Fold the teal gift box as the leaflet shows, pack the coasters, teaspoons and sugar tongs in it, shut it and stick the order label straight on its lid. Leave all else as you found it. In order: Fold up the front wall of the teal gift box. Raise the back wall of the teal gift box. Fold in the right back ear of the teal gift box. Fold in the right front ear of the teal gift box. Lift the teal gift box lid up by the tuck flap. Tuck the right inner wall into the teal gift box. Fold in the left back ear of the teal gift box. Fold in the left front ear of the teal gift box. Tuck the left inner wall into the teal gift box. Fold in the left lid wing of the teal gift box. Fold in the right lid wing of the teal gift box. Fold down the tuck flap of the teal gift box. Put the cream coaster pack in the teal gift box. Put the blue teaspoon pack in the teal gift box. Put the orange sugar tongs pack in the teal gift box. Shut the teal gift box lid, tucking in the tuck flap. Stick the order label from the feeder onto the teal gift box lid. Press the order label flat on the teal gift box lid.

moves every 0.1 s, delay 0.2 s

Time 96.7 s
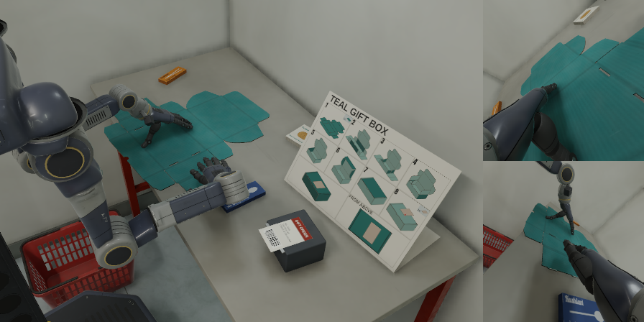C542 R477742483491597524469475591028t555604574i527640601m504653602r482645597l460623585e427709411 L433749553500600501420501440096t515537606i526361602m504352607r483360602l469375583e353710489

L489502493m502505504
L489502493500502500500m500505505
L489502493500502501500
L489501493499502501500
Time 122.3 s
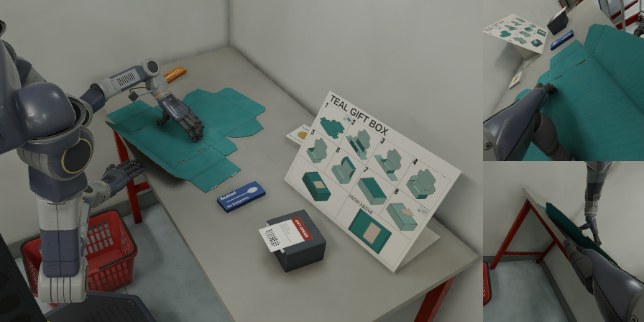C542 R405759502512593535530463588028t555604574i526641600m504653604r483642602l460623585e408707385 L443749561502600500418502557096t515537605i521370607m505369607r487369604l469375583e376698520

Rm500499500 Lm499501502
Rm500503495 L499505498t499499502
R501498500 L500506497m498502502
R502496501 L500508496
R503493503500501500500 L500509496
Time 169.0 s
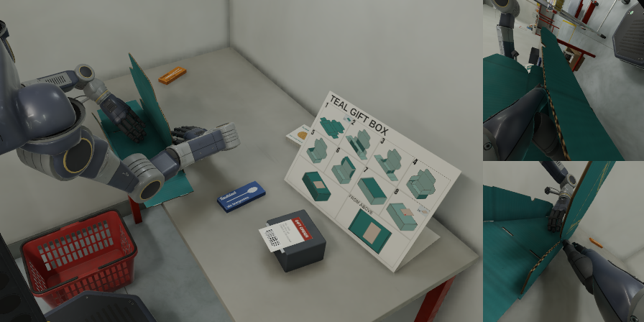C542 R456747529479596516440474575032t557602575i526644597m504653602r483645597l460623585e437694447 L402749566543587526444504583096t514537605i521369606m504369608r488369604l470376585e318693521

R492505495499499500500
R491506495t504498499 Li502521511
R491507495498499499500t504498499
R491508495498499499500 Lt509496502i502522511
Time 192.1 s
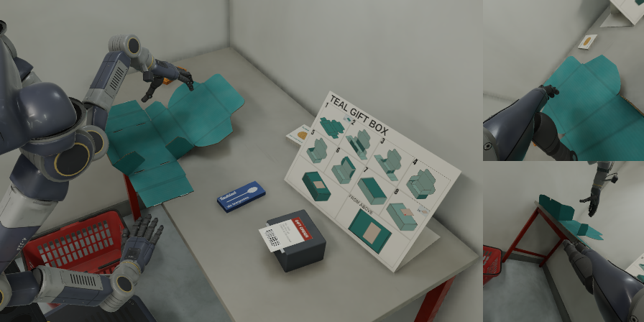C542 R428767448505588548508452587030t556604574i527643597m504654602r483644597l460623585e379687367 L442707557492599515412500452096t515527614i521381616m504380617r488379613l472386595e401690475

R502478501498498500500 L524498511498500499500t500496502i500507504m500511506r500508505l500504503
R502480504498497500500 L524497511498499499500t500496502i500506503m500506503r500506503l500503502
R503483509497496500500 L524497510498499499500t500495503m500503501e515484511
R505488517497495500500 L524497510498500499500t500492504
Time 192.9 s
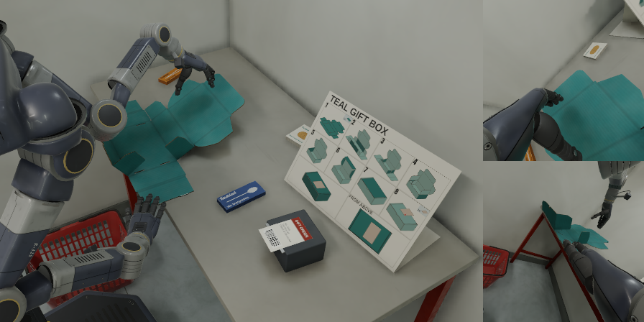C542 R432755458499592540497460592030t556604574i527643597m504654602r483644597l460623585e392689359 L464705566493600507413498452096t515513622i521398625m504395625r488392621l472395602e413677487

R506495529496494500500 L523497511498500499500
R506496530496494500500 L523497510498500498500i500498500
R507497530496494500500 L522497510498500498500e508482517
R508497529497494499500 L521498510498500499500
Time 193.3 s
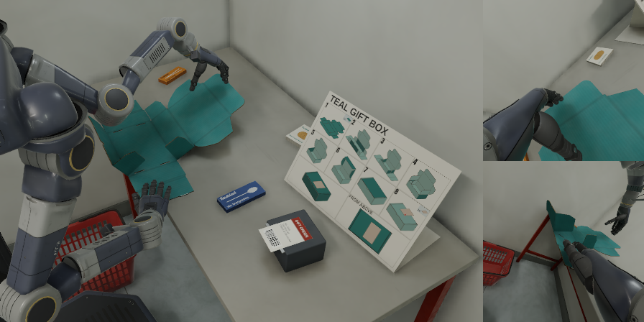C542 R435753472495594534488465593030t556604574i527643597m504654602r483644597l460623585e401698368 L475704571494600504412497452096t515513623i521394624m504393625r488392621l472396602e416671495

R507497528497494499500 L519500508
R506500523497495499500 L512505505499500500500
R504502518498496499500 L505510502498500500500
R502504515498497500500 L500513500498500501500
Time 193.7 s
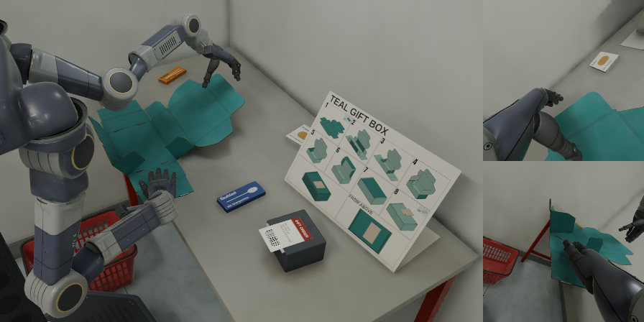C542 R439753484494596528479471593030t556604574i527643597m504654602r483644597l460623585e407706381 L483706575494600501412495452096t515513623i521394624m504393625r488392621l472396602e418665501

R501505512498497500500 L498515499498500501500
R500506507 L497515500498499501500
R500507502 L498515499498499501500
R500507500 L498514499498500501500
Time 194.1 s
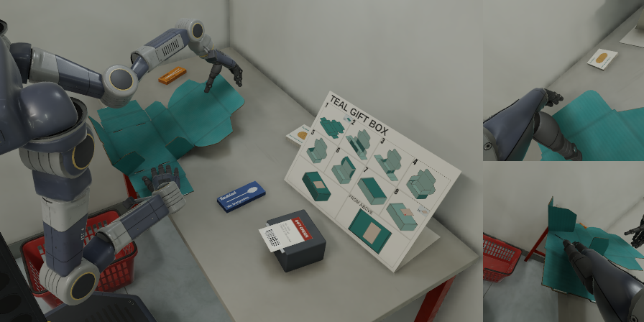C542 R439756489492596526476473593030t556604574i527643597m504654602r483644597l460623585e410708388 L483712575492600498413492451096t515513623i521394624m504393625r488392621l472396602e417666504

R500507500 L497513499
R499505500 L498509499499500500500
R498503500 L499505499
L499502500
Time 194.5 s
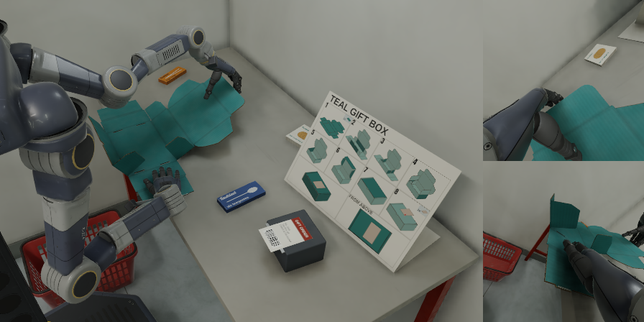C542 R440758489493596526476473593030t556604574i527643597m504654601r483645597l460623585e410708388 L482717575492600496413490452096t515513623i521394624m504393625r488392621l472396602e416667505

R499502499i500499501m500498502r500500501 L498500500500500501500
Rr500499501
Ri500499502m500498503r500499501 L499499499
Ri500499502m500497503r500499500
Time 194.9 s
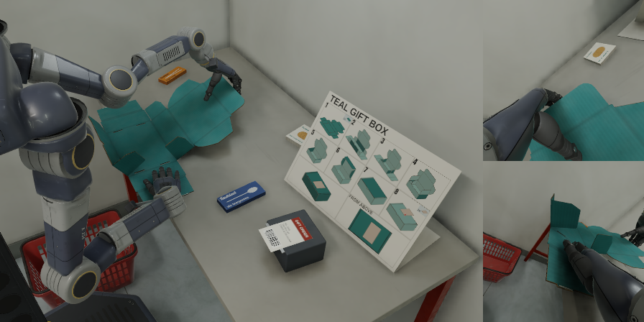C542 R439758489492596527476472593030t556604574i527643597m504655600r482645597l460623585e410708388 L482718575491599495413490452096t515513623i521394624m504393625r488392621l472396602e416667506

R499502499i500499501r500500501
R499503499i500500501r500499501
R499504499m501497504r500499501
R499505499
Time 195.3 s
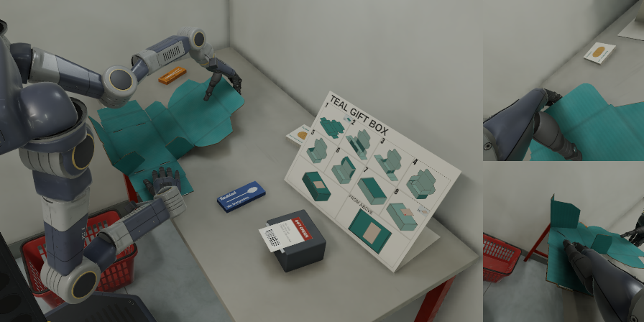C542 R439758489492596527476472593031t556604574i527644597m504655600r482646597l460623585e410708388 L482718575491599495413490452096t515513623i521394624m504393625r488392621l472396602e416667506

Ri500500499 L498498499
Ri500499500m501495506 L497497498
Ri501500500 L495496497
Ri500498502r500498503 L494494497
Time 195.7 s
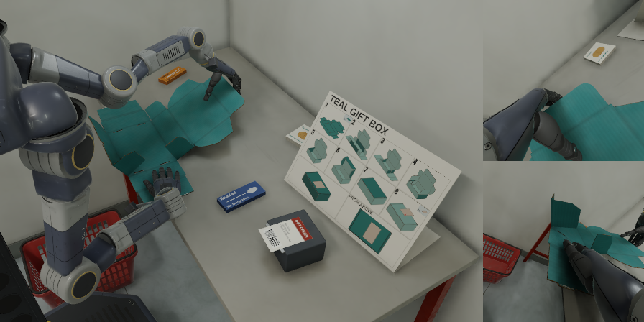C542 R439759489492596528476471593031t556604574i527644595m504655600r482646596l460623585e410708388 L482717574491599495413490452096t515513623i521394624m504393625r488392621l472396602e416668505

Ri500498503m500494507 L492493496
L491491495
Ri500498503 L490489494
L489488493i500504501e502499490
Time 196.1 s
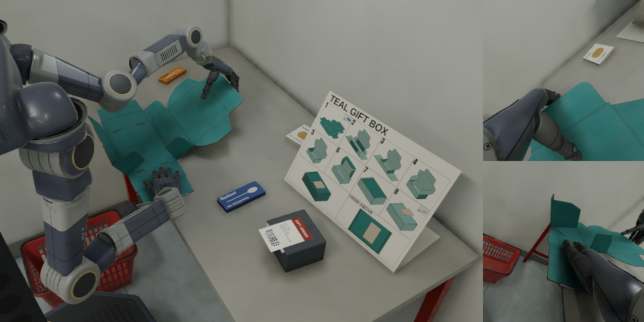C542 R439759489492596529476470592031t556604574i527644596m505655600r483645597l460623585e410708388 L479713573491600496413490452096t515513623i521391623m504393625r488392621l472396602e416669502

Ri500499501 L488487493i500505502
Rm500494506r499498502 L488485494i500506502
L487484494i500506502
Ri499498501m500493507r499499501 L487484493
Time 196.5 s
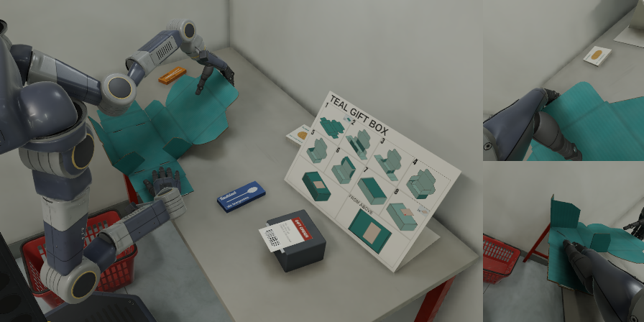C542 R439759489492595529476470592031t556604574i527644596m505655601r483645597l460623585e410708388 L475708571491600496413490451096t515513623i521391623m504393625r488392621l472396602e417669498

Ri499498502r499498502 L487485492500501500500i500505502
Rm500493508 L486485492500501499500
Ri499497503 L484486491500500499500i500505502
Ri500498502r500498502 L484486492501500499500
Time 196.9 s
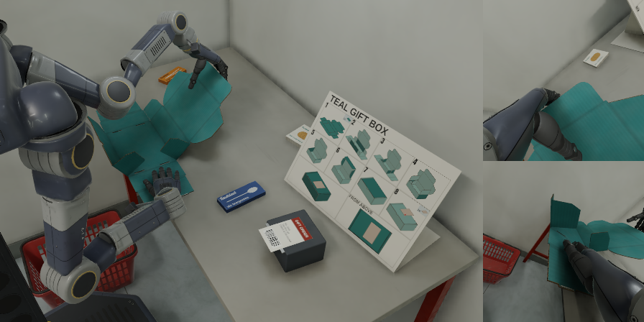C542 R439759489492595529476470592030t556604574i527643597m504654601r482645597l460623585e410708388 L469700567493600496413492452096t515513623i521396625m504393625r488392621l472396602e417669494

L484486492501500499500
L483487492501500498500i501500500e501500490
Rm500493508 L482488491501500498500
L481488490501500498500i500499499
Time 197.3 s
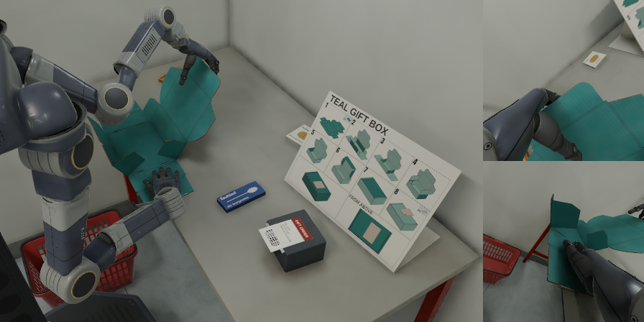C542 R439759489492595529476470592030t556604574i527643597m504654601r482645598l460623585e410708388 L463695564495600498413495452096t515513623i521398625m504393625r488392621l472396602e417671489

Rr500499501 L481489490501500498500i500498499
Rm500492508 L482491491501500498500i500497499
L482493491501500498500i500495498
Rm500492507 L482494490501500498500i500495498
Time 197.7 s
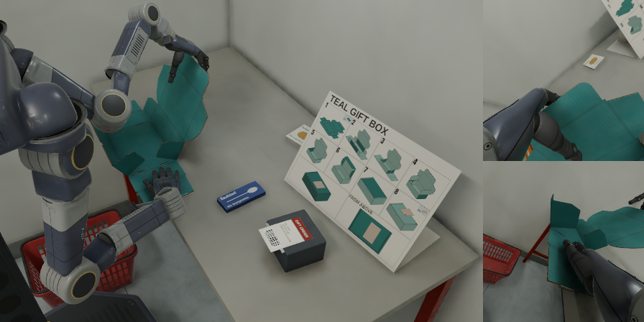C542 R439759489492595529476470592030t556604574i527643597m504654602r482645598l460623585e410708388 L455689559499600500413500451096t515513623i521397625m504393625r488392621l472396602e416673484

Ri500499502 L482496491501500498500
L482497491501500498500i500496499
Rm500492508 L483496492501500498500e497503493
Rm500493508 L485495492500501498500i500496498
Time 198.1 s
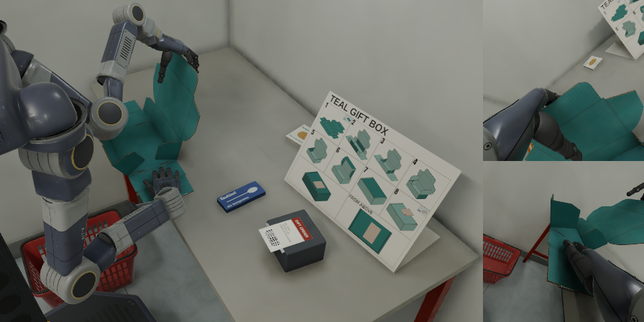C542 R439759489492595529476470592030t556604574i527643597m504653601r482645597l460623585e410708388 L448688556503600502413503451096t515513623i521396625m504393625r488392621l472396602e413676481

L489496495500500499500
Rr500499502 L493498497i500501501
Ri500499501m499492509 L497499499500500500500
L499500500i500502501
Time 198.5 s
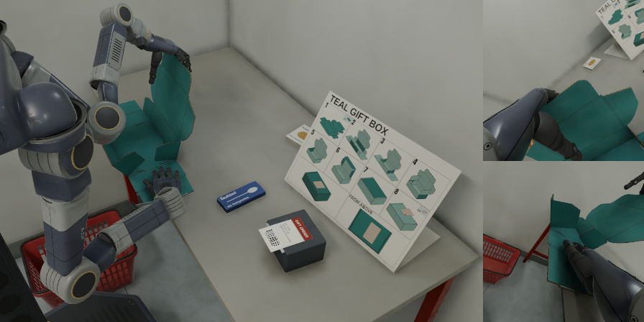C542 R439759489492595529476470592030t556604574i527643597m505654601r482645597l460623585e410708388 L444686553505600503413505452096t515513623i521392623m504393625r488392621l472395602e413677479

hold
Rr500498502
Rm500492508
Ri499499501
Rr500500499 Li500501501
Rr500499500
Rr500499500
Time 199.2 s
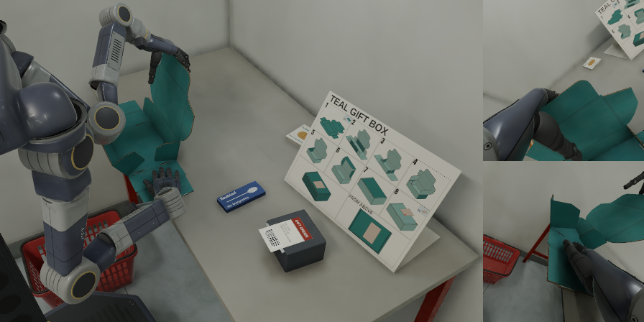C542 R439759489492595529476470592030t556604574i526643597m504654602r482644598l460623585e410708388 L444686554505600503413505452096t515512623i521393624m504393625r488392621l472395602e413677479

Rr500499501 Li500501500
Ri500499501r500501500
Li500498499
Rr500499502 L498499500t500496501i500498499m500505500r500505500l500503502
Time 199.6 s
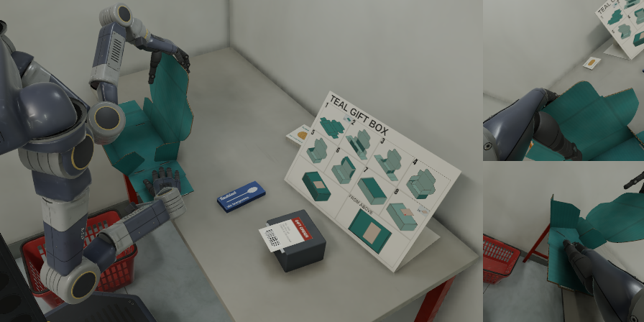C542 R439759489492595529476470592030t556604574i526643597m504654602r482645597l460623585e410708388 L444686554505600503413505452096t515512623i521398626m504393625r488392621l472395602e413677479

Rr500499501 L497499500
Rm499491509r500500499 L496498499r500506500l500503502
L493498497t500493501m500505500r500506500l500504502
Ri500500501r500499500 L491497496r500506500
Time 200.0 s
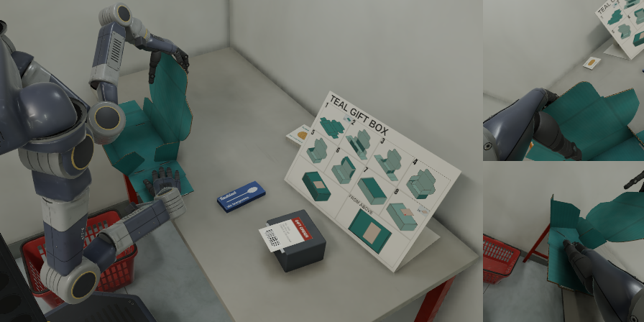C542 R439759489492595529476470592030t556604574i527643597m504654601r482645597l460623585e410708388 L443686553505600503413505452095t515509624i521400626m504398625r488397621l472398604e413677479

Rr500500501 L490497495t500494500m500505500r500506500l500503501
L490496496t500496500m500505500r500506500
Ri500497503 L490496496t500497500m500505500r500506500l500496498
R500504498497500499500i500496503 L491496496t499496500m500505500r500506500l500495498
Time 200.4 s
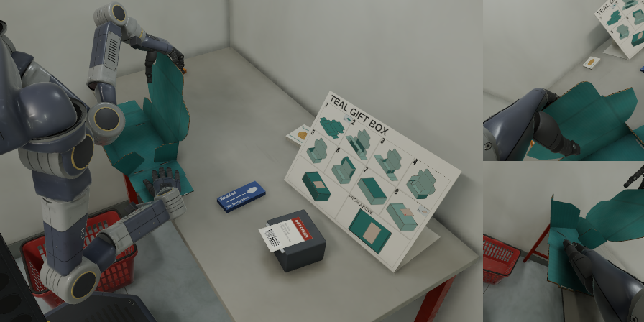C542 R439759489492595529476470592030t556604574i527644597m504654601r482646597l460623585e410708388 L439685552505600503413505452084t516501625i521400626m504404625r488406621l472403606e412677478

Ri500497502m500491509 L491497496t499496500m500505500r500506500
Ri500500499r500500499 L493498497t500496500m500505500r500506500
Ri500499500 L495498498500499500500t500496500m500505500r500506500l500503502
Ri500499501r500499500 Lt500496500m500505500r500505500
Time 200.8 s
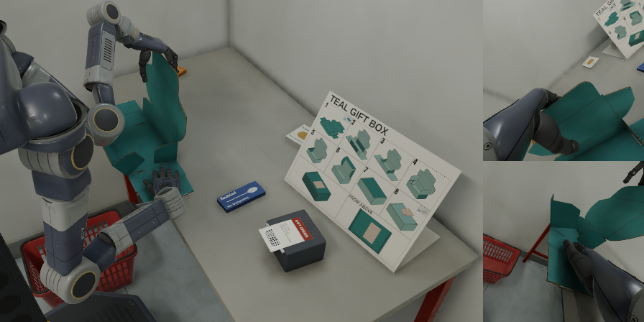C542 R439758489493595529476470592030t556604574i527643597m504653602r482645597l460623585e410708388 L436683550505600503413505452076t515497625i521400626m504410625r488413621l472398603e412678478

Lm500505500r500505500l500503502
Ri500500501r500500501 Lt500497500m500505500r500505500l500502501
Ri500499501 Lt500497500m500505500r500505500l500503501
Ri500499502 Lt500497500m500505500r500505500l500505502
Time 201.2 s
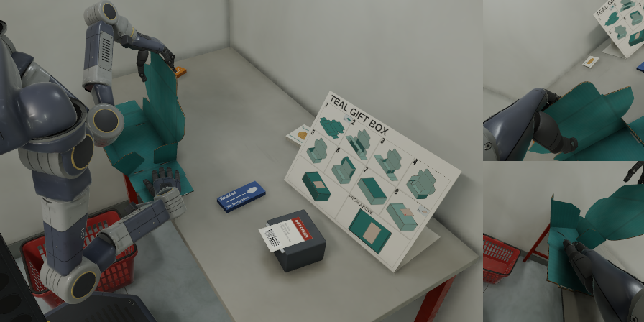C542 R439759489493595529476470592030t556604574i527643597m505654602r482645597l460623585e410708388 L435683550505600503413505451070t515493625i521400626m504415625r488419621l472401605e412678478

Ri500499501 L499500499t500497500m500505500r500499500l500505502
Ri500500501m499491510r500500499 Lt500497500m500505500l500506502
Lt500497500m500505500l500504501
Rr500499500 Lt500497500m500505500l499499500
